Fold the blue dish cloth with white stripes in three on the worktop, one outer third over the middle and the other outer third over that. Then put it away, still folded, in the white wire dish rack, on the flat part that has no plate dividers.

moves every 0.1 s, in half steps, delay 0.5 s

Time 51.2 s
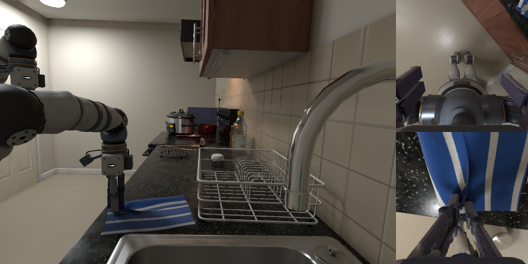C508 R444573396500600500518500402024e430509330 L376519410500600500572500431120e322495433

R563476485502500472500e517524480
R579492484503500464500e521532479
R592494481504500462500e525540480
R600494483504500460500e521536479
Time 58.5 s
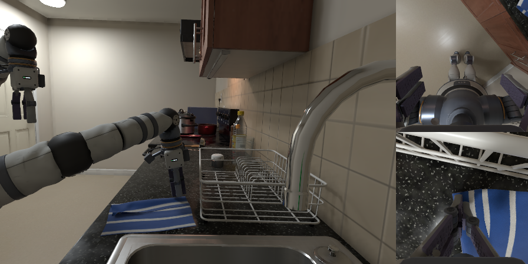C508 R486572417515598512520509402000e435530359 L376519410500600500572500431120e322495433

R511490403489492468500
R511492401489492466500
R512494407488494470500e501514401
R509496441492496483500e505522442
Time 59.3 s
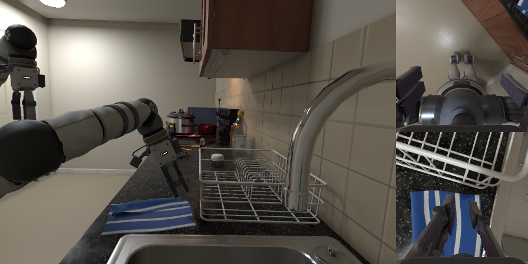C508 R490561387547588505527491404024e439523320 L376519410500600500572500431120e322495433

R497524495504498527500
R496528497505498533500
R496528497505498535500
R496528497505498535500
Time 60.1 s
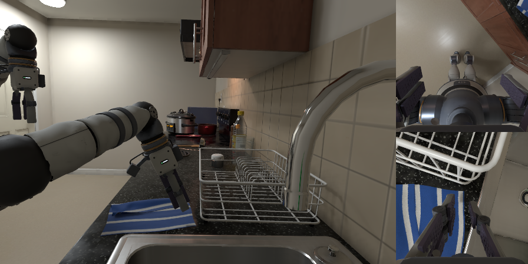C508 R490565382534594506530495405024e440526320 L376519410500600500572500431120e322495433

R500532500
R500522500
hold
hold
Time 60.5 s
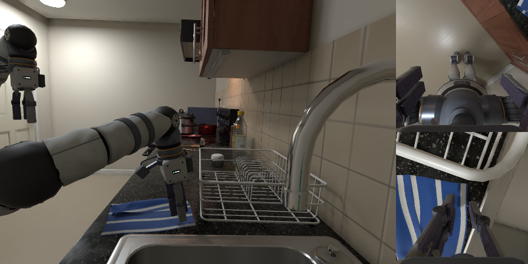C508 R489572381513599509531505405024e442529323 L376519410500600500572500431120e322495433

hold
R500512500498500500476
hold
R499512504
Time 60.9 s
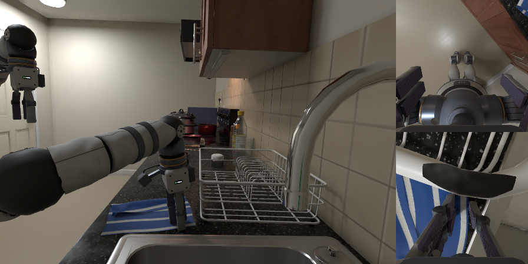C508 R489575381511599511531507405024e442531323 L375519410500600500572500431120e322495433

R499512508
R496512512
R499512508
R499510506
R501508504
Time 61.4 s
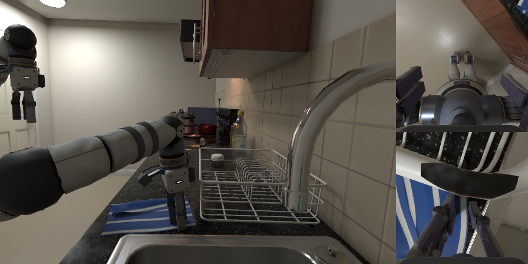C508 R489576381511599510531507405024e442531323 L376519410500600500572500431120e322495433

R501506504
R501500504498502502500
R505480509493510509500
R507456519488518514500
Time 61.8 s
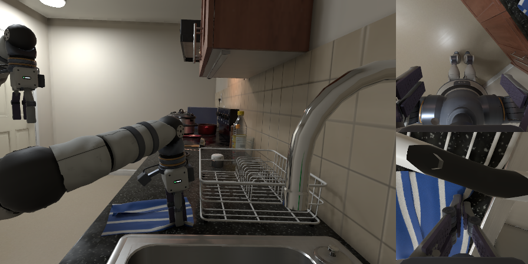C508 R489576383510599510531506405002e442530324 L376519409500600500572500431120e322495433

R499442534490518511500
R491444547494512501500
R485452560501506492500
R481468572506502489500
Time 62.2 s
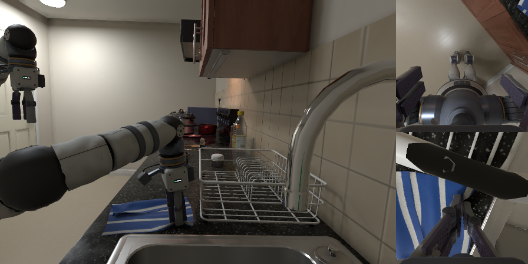C508 R489575384509599509530506405002e442530329 L376519410500600500572500431120e322495433

R478488580508502489500
R478508582507500491500e490506537
R481526570
R487540557504500499500
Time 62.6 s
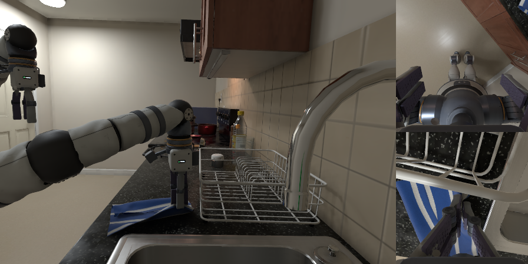C508 R488564391503600503519502402002e438525347 L376519410500600500572500431120e322495433

R493544533502500502500
R498542516499500504500
R499528504
hold
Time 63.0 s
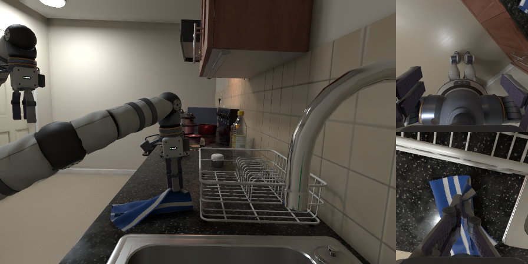C508 R483563408510599507519505402002e435526355 L376519410500600500572500431120e322495433

hold
hold
hold
R500500500498500500522
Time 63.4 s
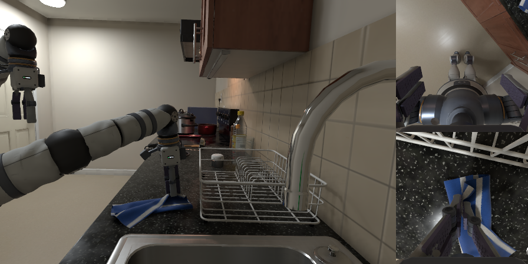C508 R482571414509599508519506402002e435529358 L376519410500600500572500431120e322495433

hold
hold
hold
hold
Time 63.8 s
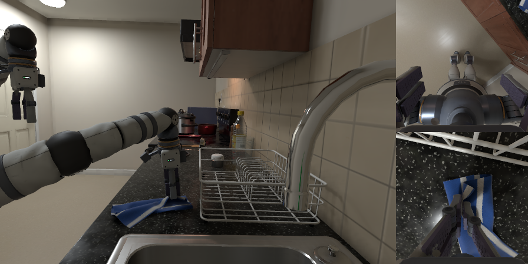C508 R482572414509599508519506402002e436529358 L376519410500600500572500431120e322495433

hold
hold
hold
R500496498
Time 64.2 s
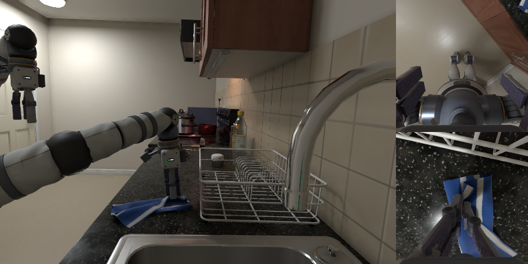C508 R482572414509599507519505402002e435529358 L376519410500600500572500431120e322495433

R493470491500498502500
R485446481500494502500
R475454468498482502500
R469482453495470503500
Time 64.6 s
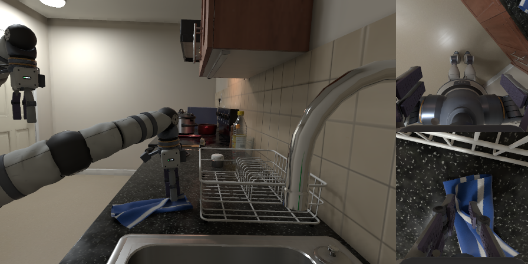C508 R482572414509599507519505402024e435529358 L376519410500600500572500431120e322495433

R463498438493464505500e523492412
R460500431493464507500
R458500429493464507500
R458502429493464507500
